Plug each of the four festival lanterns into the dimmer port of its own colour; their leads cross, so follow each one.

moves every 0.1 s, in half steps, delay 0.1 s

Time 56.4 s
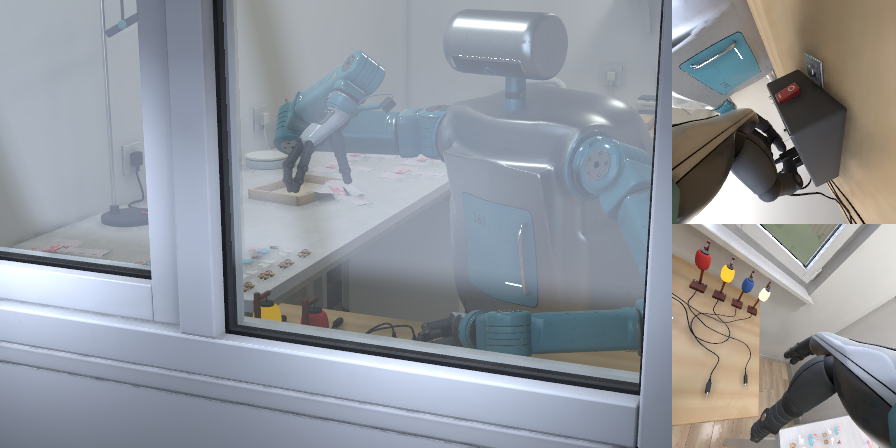C515 R491615762500600500416500446096t515488623i521606624m504606625e477601830 L528665679410533529471505405011t519472607i518437608m507456565e632642650

Lt499499500m500500506
Lm500500504
L502502499
L508496498m500500502
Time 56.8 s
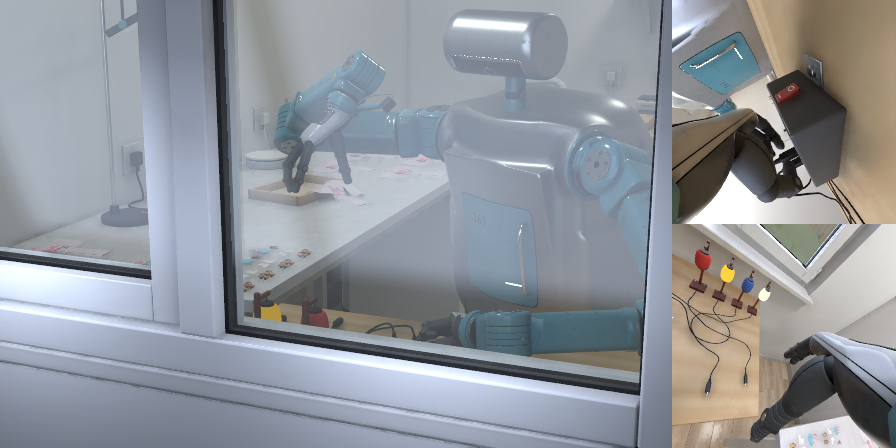C515 R491615762500600500416500446096t515488623i521606624m504606625e477601830 L528665679410534529471505405012t518473607i517434608m507457573e632642650

L517482495
L527472491e525488500
L530470490
L523478493
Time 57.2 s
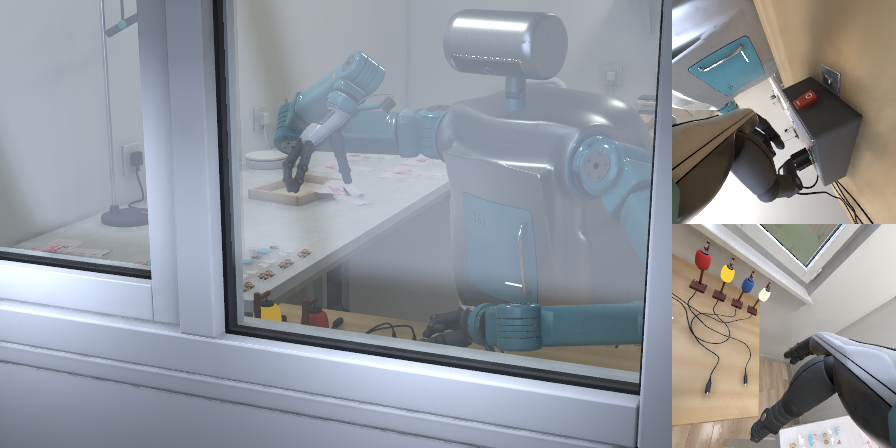C515 R491615762500600500416500446096t515488623i521606624m504606625e477601830 L532661678410534529471505404012t518472607i517434608m507457574e635640650

L511488496
hold
hold
hold
L497494516505492490500
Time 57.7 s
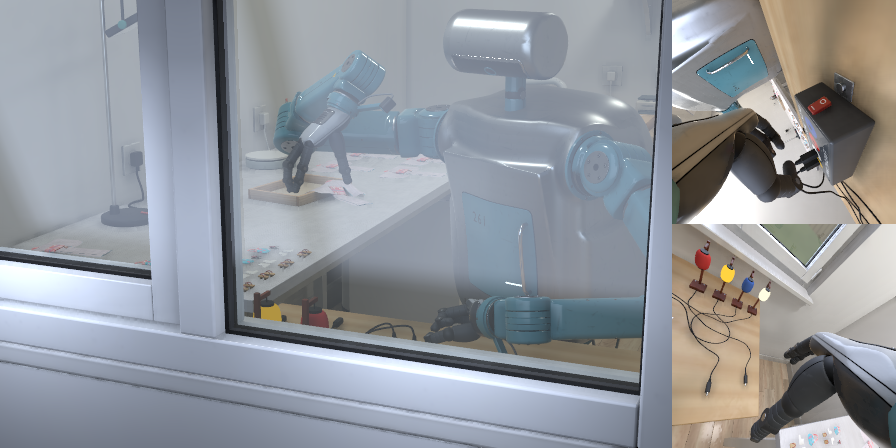C515 R491615762500600500416500446096t515488623i521606624m504606625e477601830 L535659677410534529471505405012t518472607i517434608m507457574e638638650

L493488530510484480500
L492484534511480475500
L491482532511482475500
L492482534512482473500
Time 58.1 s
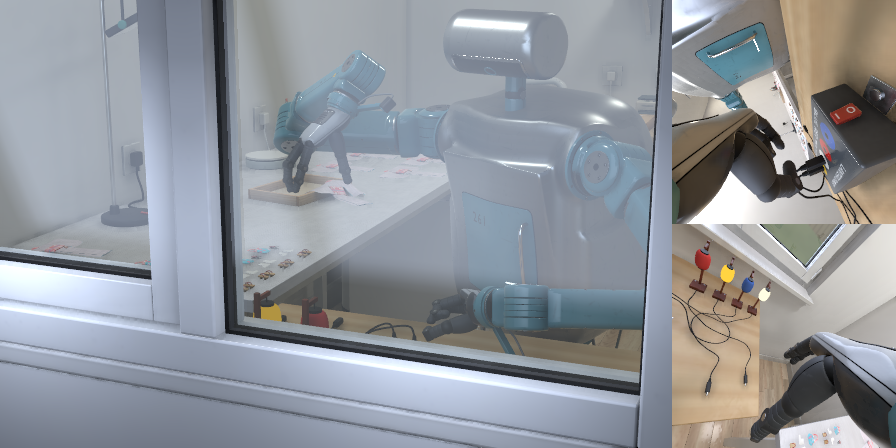C515 R491615762500600500416500446096t515488623i521606624m504606625e477601830 L534657682412542523481513403012t518472607i517434608m507457574e639635649

L492482534512482473500
L492482534513480475500
L492484534513480475500
L492484534513482475500
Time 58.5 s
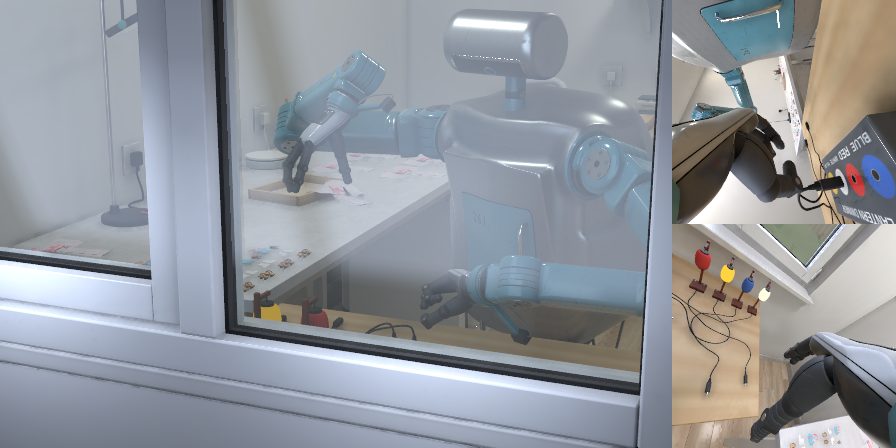C515 R491615762500600500416500446096t515488623i521606624m504606625e477601830 L532654689419557516498524403012t518472607i517434608m507457574e638631646

L491484532513482475500
L491484532513482475500
L493484532512482473500
L494484533512480473500
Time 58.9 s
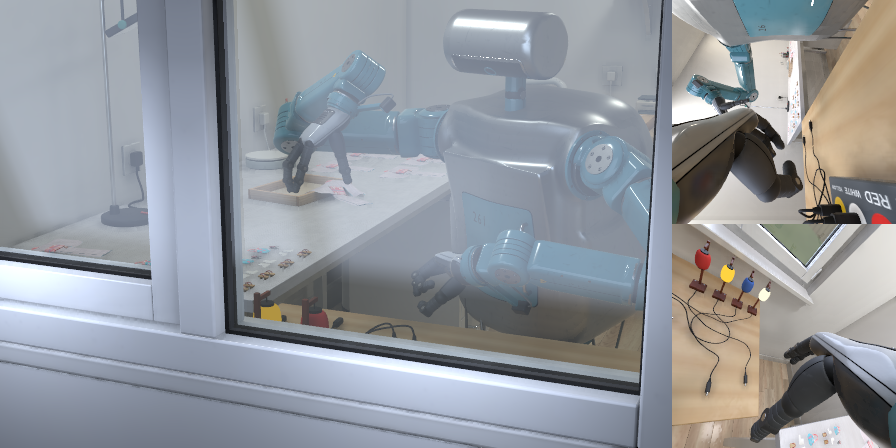C515 R491615762500600500416500446096t515488623i521606624m504606625e477601830 L531651695429570511516531406012t518472607i517434608m507457574e633628644

L492484534512480473500
L490484535513480475500
L490484535513482475500
L492484534513482475500
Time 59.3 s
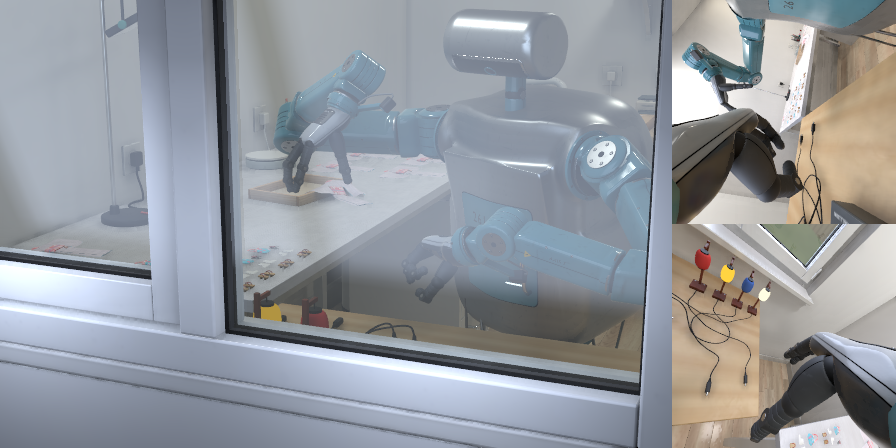C515 R491615762500600500416500446096t515488623i521606624m504606625e477601830 L529648702442581508535534413012t518472607i517434608m507457574e625629642

L488486535512480473500
L466502538513480475500
L442522542513482475500
L432532545511482475500
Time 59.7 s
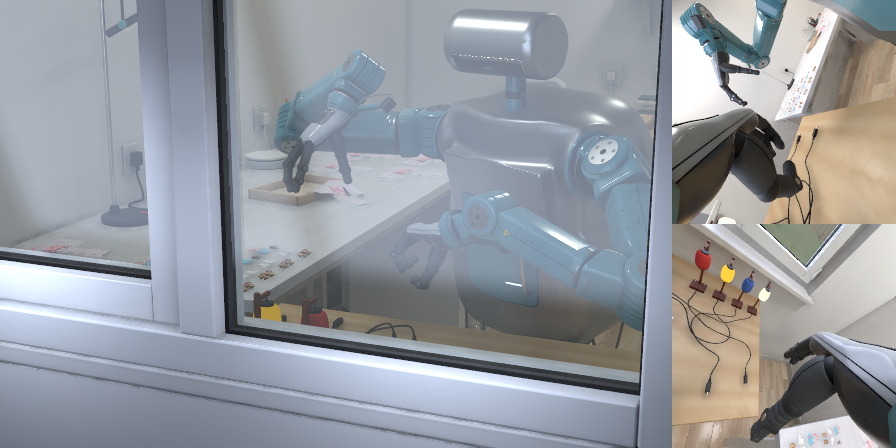C515 R491615762500600500416500446096t515488623i521606624m504606625e477601830 L526647710457590509552533422012t518472607i517434608m507457574e612633644

L430532545512482477500
L430534545512482477500
L430538545512482477500e420518544
L430538545510482478500
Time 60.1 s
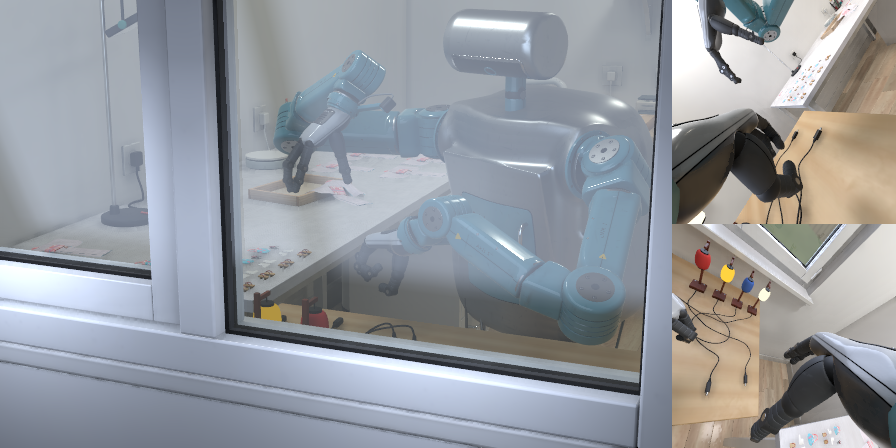C515 R491615762500600500416500446096t515488623i521606624m504606625e477601830 L512654719472595512567529432012t518472607i517434608m507457574e592640652

L430536545510482478500
L429534546512482477500
L429536546512482477500
L428536544512482477500
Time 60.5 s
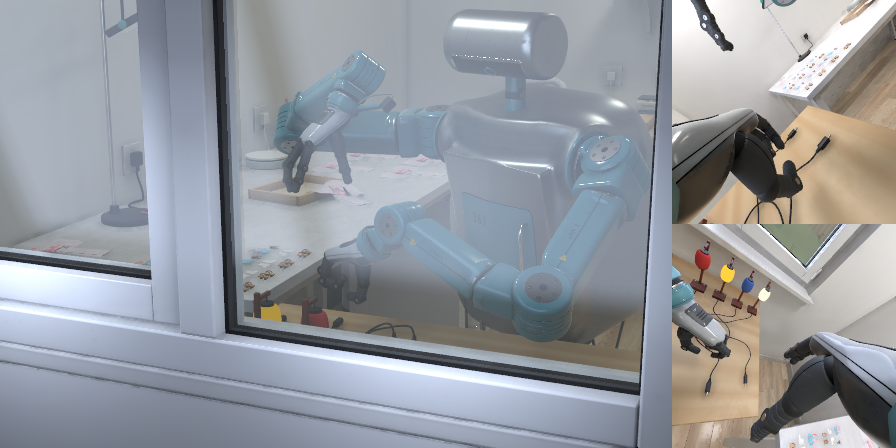C515 R491615762500600500416500446096t515488623i521606624m504606625e477601830 L498662729486598517580521443012t518472607i517434608m507457574e576642663

L428536544512482477500
L429538546512482477500
L429540548512482477500
L429538546512482477500e442468569
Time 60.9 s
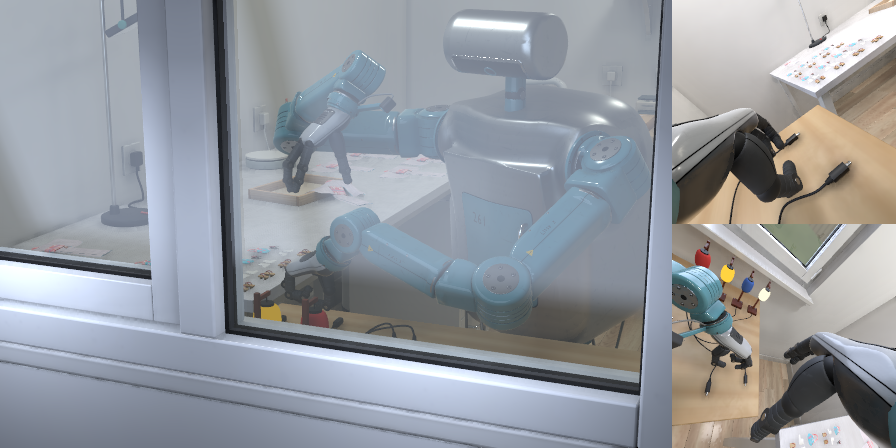C515 R491615762500600500416500446096t515488623i521606624m504606625e477601830 L483669739501597525589510456012t518472607i517434608m507457574e563642677

L433530540510484480500e444454562
L457518522505488490500
L483508507
hold
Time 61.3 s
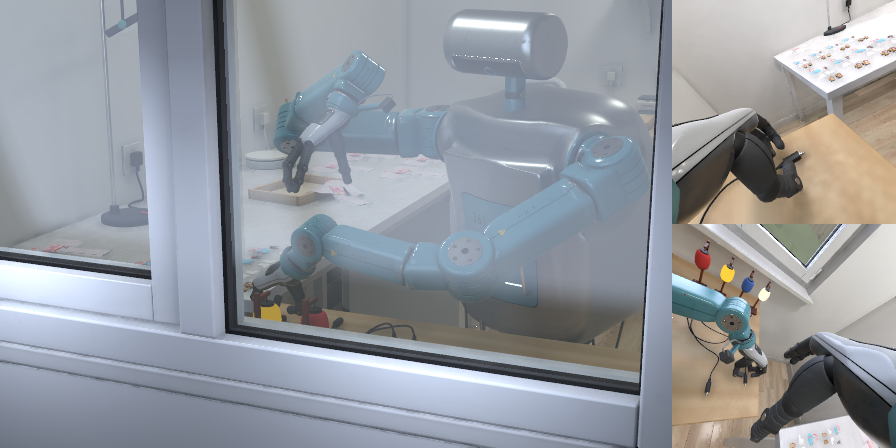C515 R491615762500600500416500446096t515488623i521606624m504606625e477601830 L471675747512594531594499465012t518472607i517434608m507457574e553635690

L499500498
L499500498500500500500
hold
L500500500
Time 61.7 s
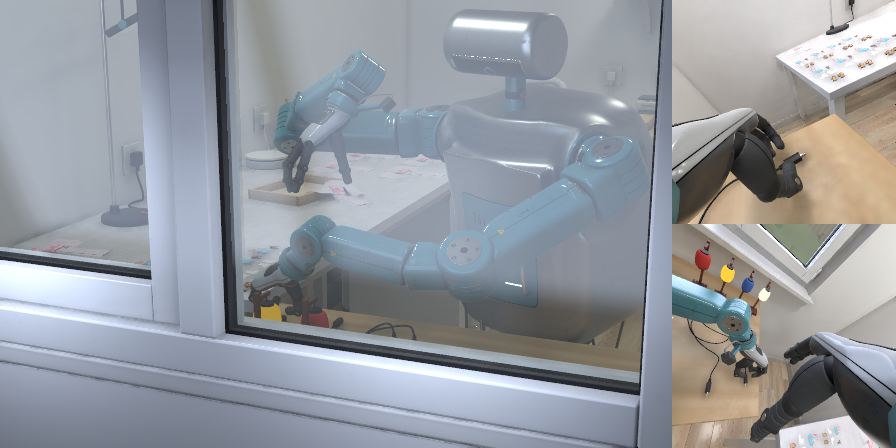C515 R491615762500600500416500446096t515488623i521606624m504606625e477601830 L471675747511594531594500466012t518472607i517434608m507457574e553635691

L501508502e499496498
L501524502e499496496
L499530498
L501524497e501498496
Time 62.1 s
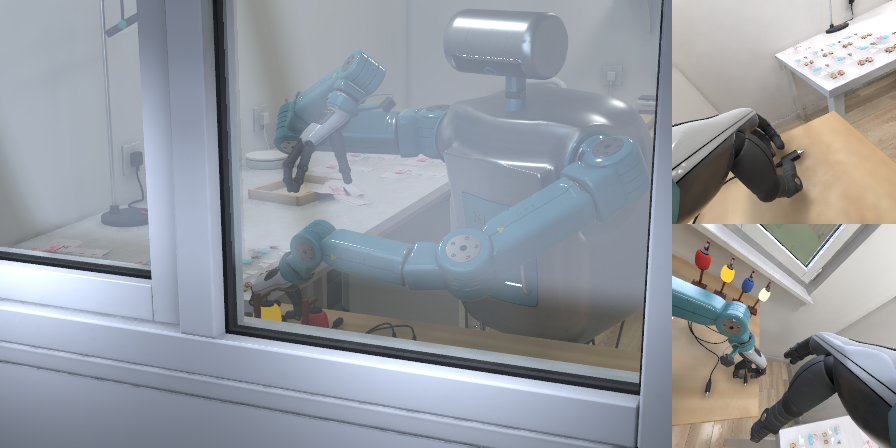C515 R491615762500600500416500446096t515488623i521606624m504606625e477601830 L471679747512594531594500466012t518472607i517434608m507457574e552635690

L503512501
hold
Lt499500500
L500502500
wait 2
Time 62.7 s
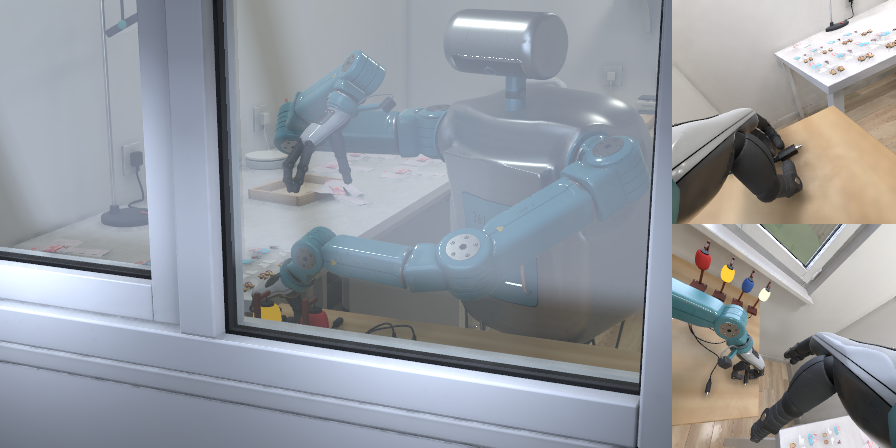C515 R491615762500600500416500446096t515488623i521606624m504606625e477601830 L471681747511594531594500466012t518472606i517434608m507457574e553634690

Le499496496
L501504502t499497500i500503500
Lt500495500i501505500
hold
Li500505500
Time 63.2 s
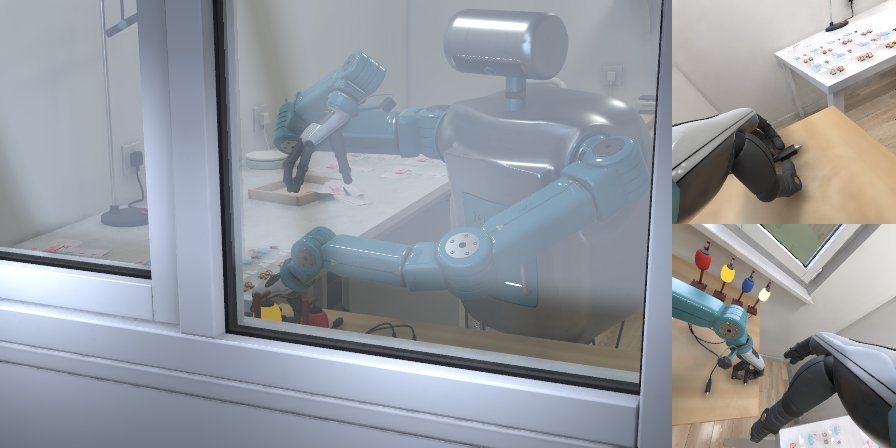C515 R491615762500600500416500446096t515488623i521606624m504606625e477601830 L471681747511594531594500466009t517470606i518436608m507457574e552634689

Li500505500
Li500505500
Lt500498500i501505500
Li500501500
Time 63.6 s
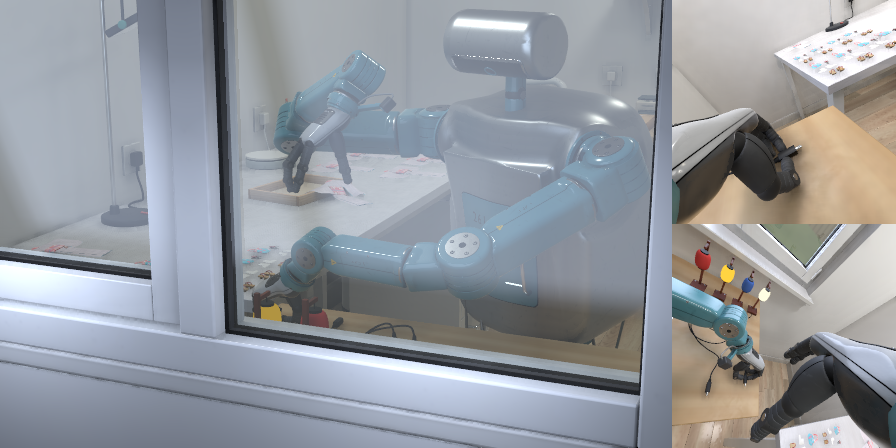C515 R491615762500600500416500446096t515488623i521606624m504606625e477601830 L471681748511594531594500466003t518467606i518442608m507457574e552634689

L502500499t500499499i500501499m500500499e498492494
L502492499t500498498i500502498m500500497
L500484500t500498499e494482489
L501480502i500503499m500500497
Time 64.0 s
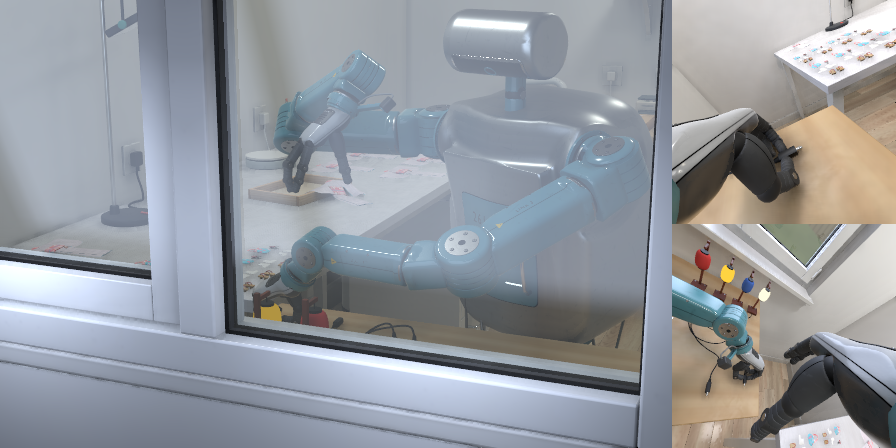C515 R491615762500600500416500446096t515488623i521606624m504606625e477601830 L471680747511594531594500466002t518466606i518443608m507457573e552633688

L500480500t500499500m500500497e494480489
L500480500m500500497
L500480500e495478491
L500480500
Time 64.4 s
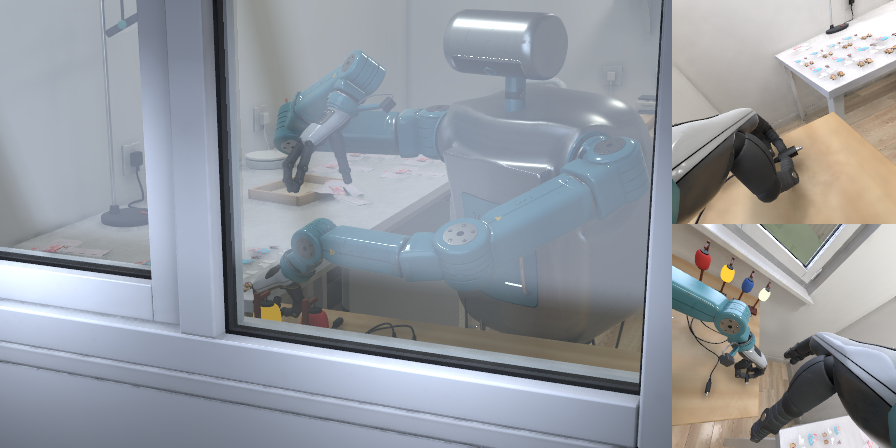C515 R491615762500600500416500446096t515488623i521606624m504606625e477601830 L471676747511594531594500466001t518466606i518443608m507457569e551629686

L499484498
Le499490496
hold
L500500500
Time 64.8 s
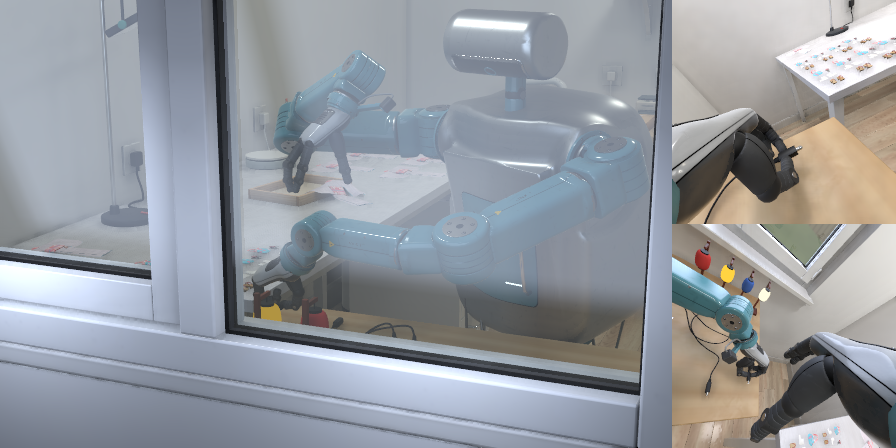C515 R491615762500600500416500446096t515488623i521606624m504606625e477601830 L471673747511594531594500466001t518466606i518443608m507457568e550626685

hold
L503496497501502502500
L522482478497508509500t500498499m500499499e515488455
L543468457491514518500t500497499i501504498m500499498
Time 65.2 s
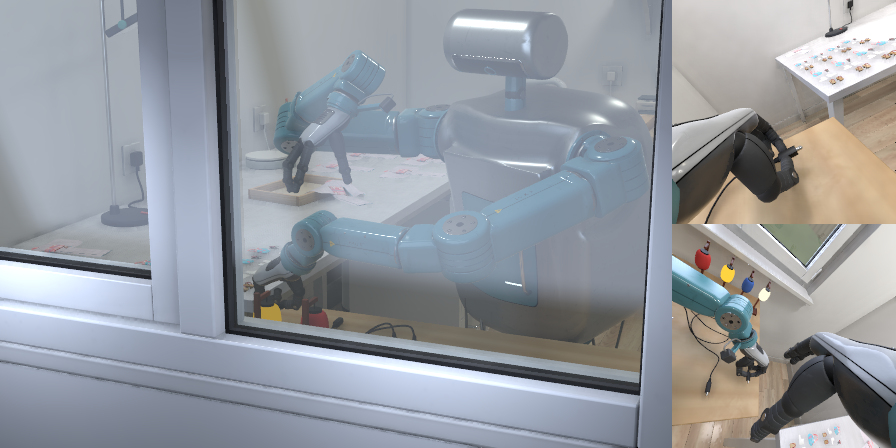C515 R491615762500600500416500446096t515488623i521606624m504606625e477601830 L472672747511594531594501465001t518466606i518443608m507457568e551625685

L554460445486518523500
L553456443486520523500t500496499i501505498m500500497
L553456443488520523500t501495498i501506497m500500497
L555458441488520523500e557476427
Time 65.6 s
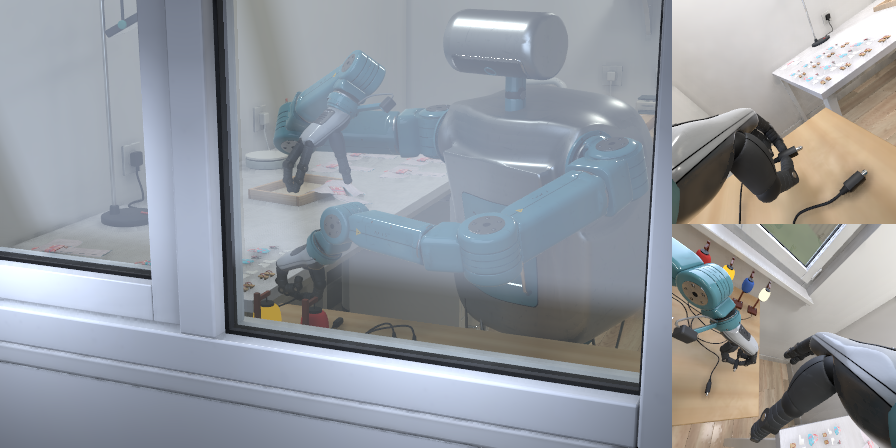C515 R491615762500600500416500446096t515488623i521606624m504606625e477601830 L482664735498598522587512453001t518466606i519444608m507456566e559622668

L556460440486520523500t501494497i501507496m500499498
L556462440486520523500t500493497
L555460443486520523500
L554462445486520523500
